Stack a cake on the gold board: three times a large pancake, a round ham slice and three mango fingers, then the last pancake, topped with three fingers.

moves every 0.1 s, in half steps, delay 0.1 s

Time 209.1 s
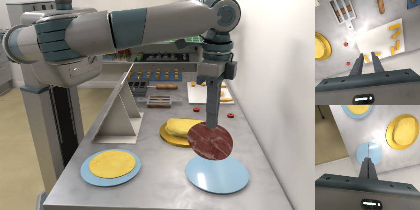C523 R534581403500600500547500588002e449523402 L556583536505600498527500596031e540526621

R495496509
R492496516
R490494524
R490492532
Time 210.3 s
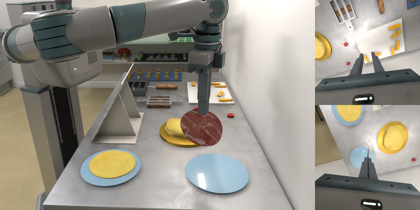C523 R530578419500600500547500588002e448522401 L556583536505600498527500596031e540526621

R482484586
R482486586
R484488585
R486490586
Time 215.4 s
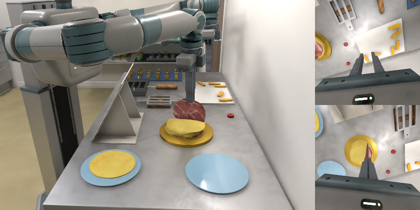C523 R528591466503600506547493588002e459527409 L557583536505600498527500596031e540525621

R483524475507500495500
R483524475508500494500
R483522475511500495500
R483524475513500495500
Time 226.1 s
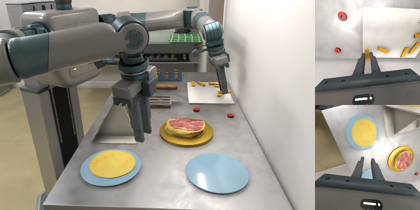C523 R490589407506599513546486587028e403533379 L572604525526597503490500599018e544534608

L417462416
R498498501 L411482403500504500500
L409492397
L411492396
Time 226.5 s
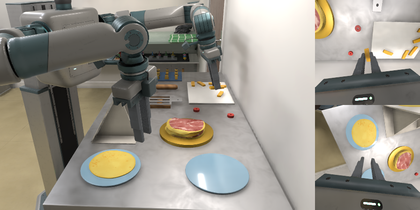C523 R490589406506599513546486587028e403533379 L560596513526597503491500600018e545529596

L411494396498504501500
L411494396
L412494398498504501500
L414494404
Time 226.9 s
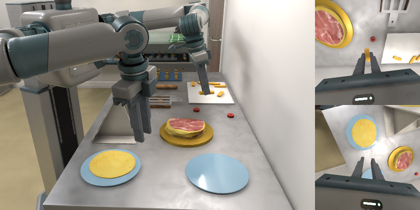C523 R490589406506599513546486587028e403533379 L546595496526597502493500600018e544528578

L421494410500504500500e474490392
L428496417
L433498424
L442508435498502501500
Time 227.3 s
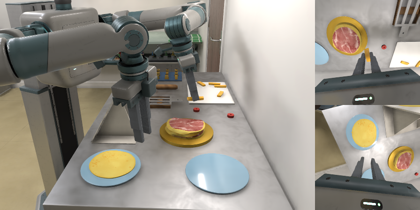C523 R490589406506599513546486587028e403533379 L534595481526597502495499600018e541526561

L449518446
L464532461498502501500
L475540476
L486544488
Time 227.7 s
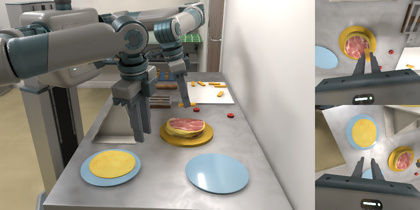C523 R490589406506599513546486587028e403533379 L525597471526597501495500600018e537527550

L494542496
L497534499
L498526501
L498518501
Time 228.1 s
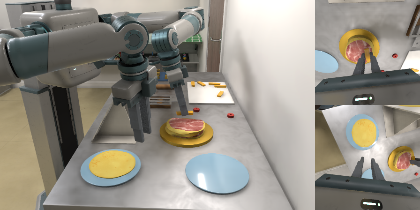C523 R490589406506599513546486587028e403533379 L524605469526597501496500600018e537532548

L499512503
L499506503
hold
hold
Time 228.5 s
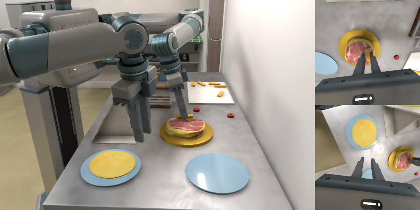C523 R490589406506599513546486587028e403533379 L524607469526597501496500600018e537533548

hold
L499498503500500500514
L499498503500500500510
hold
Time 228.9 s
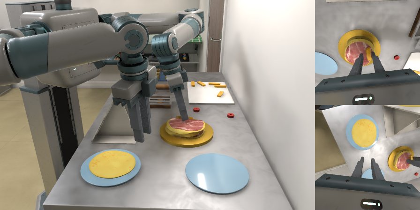C523 R490589406506599513546486587028e403533379 L524607469526597501496500600031e537533548

hold
hold
L497492503
L497484503
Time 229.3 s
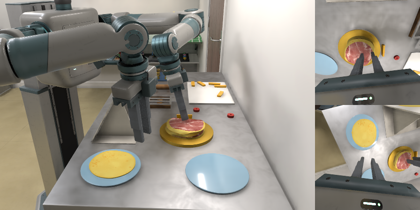C523 R490589406506599513546486587028e403533379 L524607469526597501496500600028e537533548

L493472503
L490464502
L489462500
L492468501
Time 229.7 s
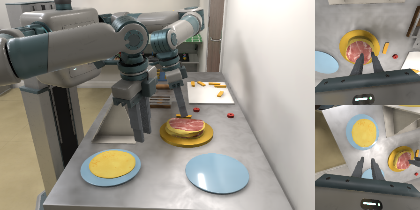C523 R490589406506599513546486587028e403533379 L523603469526597501496500600028e537532548

L494478502
hold
hold
hold
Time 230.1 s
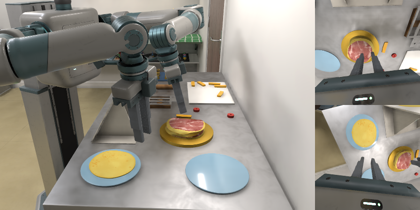C523 R490589406506599513546486587028e403533379 L522600469526597501496500600028e536529547

hold
L501498519500494500500
L505498537498486501500
L513500566496476502500
L516500589495468504500
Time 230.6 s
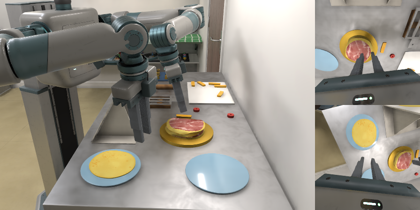C523 R490589406506599513546486587028e403533379 L523600472525597502492500600028e537529549

L521500613494462507500
L525498626494456507500
L526500634494452507500
L528500638494450507500
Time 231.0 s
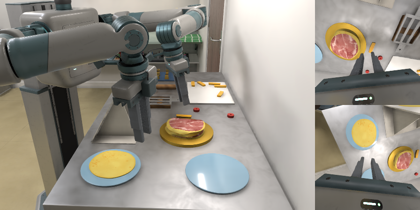C523 R490589406506599513546486587028e403533379 L526600489522597503472503596028e542530563

L526500639495450509500
L527498641493450509500
L527498641493450509500e503506646
L527498641494450507500
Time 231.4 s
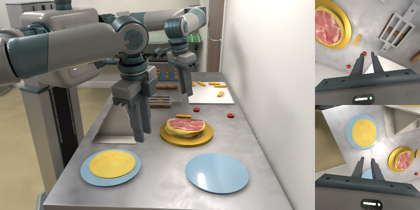C523 R490589406506599513546485587028e403533379 L531600513516599505444505583028e546532591

L528498638494450507500
L527498636494450507500
L527498636495450509500
L527498636495450509500
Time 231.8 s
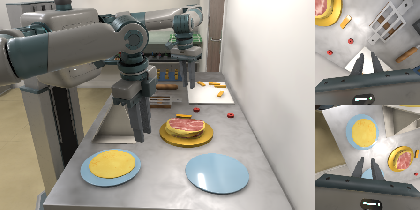C523 R490589406506599513546486587028e403533379 L536600534511599505424506564028e543533615

L527498636495450509500e455510645
L527498636494450507500
L526500634494450507500
L525500633494452507500
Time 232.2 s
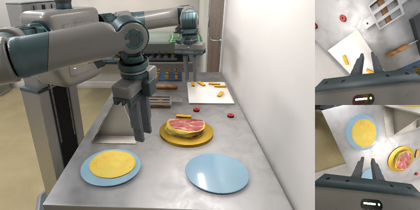C523 R490589407506599513546486587028e403533379 L540600552506600504410504544028e537535632

L523500623494452507500
L521502611494454507500
L516512591496462506500
L512522571497472503500
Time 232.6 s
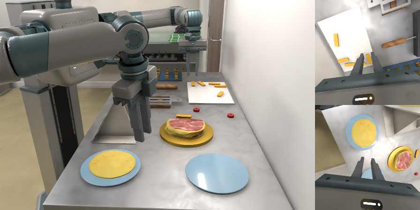C523 R490589407506599513546486587028e403532379 L544600571501600501402501520028e526537652

L510540550
L505552533500492500500
L501558519
L501554508
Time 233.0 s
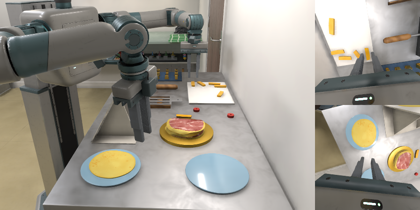C523 R490589407506599513546486587028e403532379 L545607579500600500401500510028e520540660

L500546504
L499536503
L496528502
L498518501
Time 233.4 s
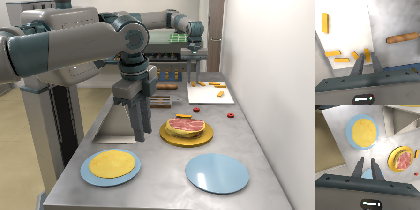C523 R490589407506599513546486587028e403532379 L546615580500600500401500510028e520543661

L497510499
hold
hold
hold
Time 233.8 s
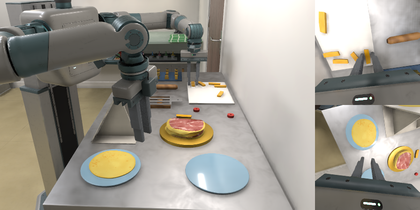C523 R490589407506599513546486587028e403532379 L545616580500600500401500510028e520543661

L498498501
hold
L498498501500500500496
hold
L498498501500500500496
hold
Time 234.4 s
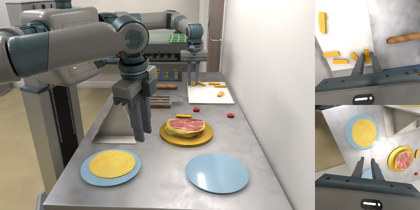C523 R490589407506599513546486587028e403532379 L545616580500600500401500510020e520543661

L498498501500500500496
hold
L498498501500500500496
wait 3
L498482501
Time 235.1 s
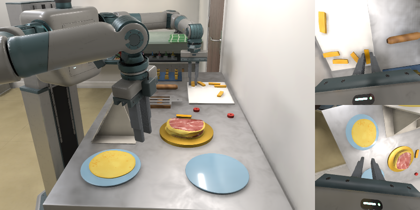C523 R490589407506599513546486587028e403532379 L545616580500600500401500510018e520543661

Re503502501 L498462501e502484499
L497434499
L498414494
L495406472500502500500
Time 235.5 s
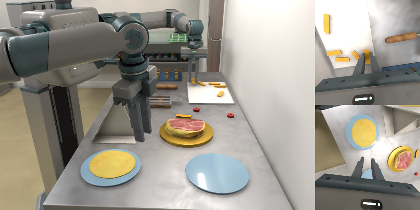C523 R490589407506599513546486587028e403532379 L545610580500600500401500510018e519541661

L492410445500504500500
L487436412500508500500
L483462388500510500500e569476401
L481484373500512500500
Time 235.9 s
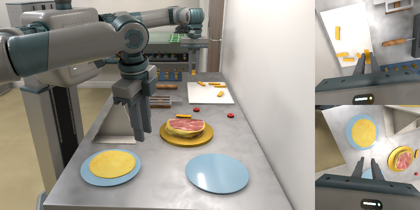C523 R490589407506599513546486587028e403532379 L544597569500600500401500513018e527536652

L479494368500512500500
L478498366500512500500e565488371
L480498365498512501500
L480496365498512501500
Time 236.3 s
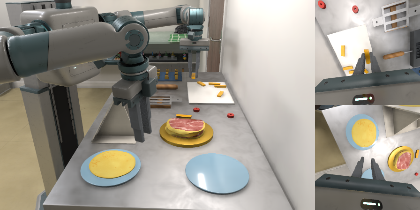C523 R490589407506599513546486587028e403532379 L542597551500600501402500519018e535534637

L478496364498512501500
L478494364499512498500
L480494365499512498500e530490359
L480494365499512498500
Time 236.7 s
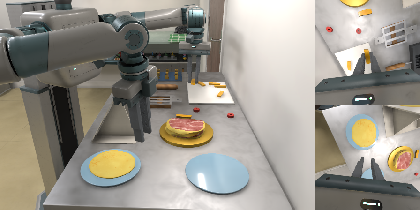C523 R490589407506599513546486587028e403533379 L539596529500600501403500525018e542533616

L481496367497512499500
L481496367497512499500
L481496367497512499500
L483496366497512499500
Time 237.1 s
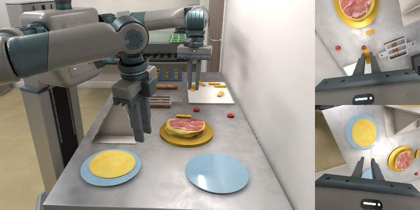C523 R490589406506599513546486587028e403532379 L536596508500600501405500531018e545532595

L481496367497512499500
L481496367497512499500e481494367
L480494370499512498500
L482494375499512498500
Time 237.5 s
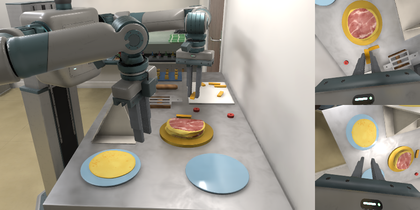C523 R490589406506599513546486587028e403532379 L534595487500600500407500538018e544531574

L483496381499510498500
L486498393497510499500
L486502404497510499500
L487510419497510499500
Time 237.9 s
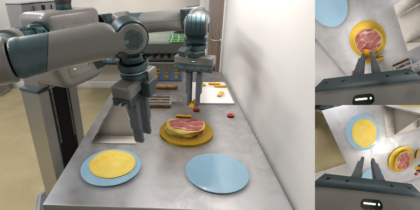C523 R490589406506599513546486587028e403532379 L531595466500600501410500544018e538531551

L489520433
L492532451
L495540467
L497542484
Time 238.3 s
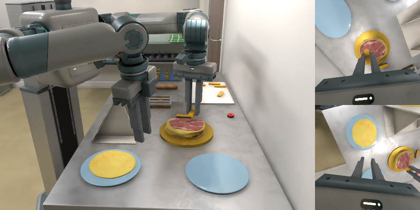C523 R490589406506599513546486587028e403532379 L529599457500600500411500546018e534532543

L500540494
L499534498
L501526502
L499518503
